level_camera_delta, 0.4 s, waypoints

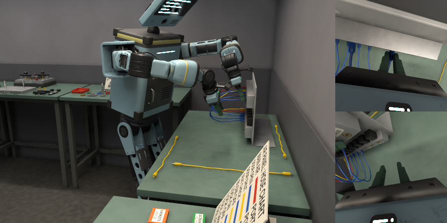R 253 387 1438, 43 85 30, -21 41 -89, 32. L 388 359 1570, 35 93 -7, -23 1 -97, 13. Base. Camera 577, 0 26 97, 100 1 0

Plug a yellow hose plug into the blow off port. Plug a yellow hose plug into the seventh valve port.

R500500500 L498501500500501501519 B500500500
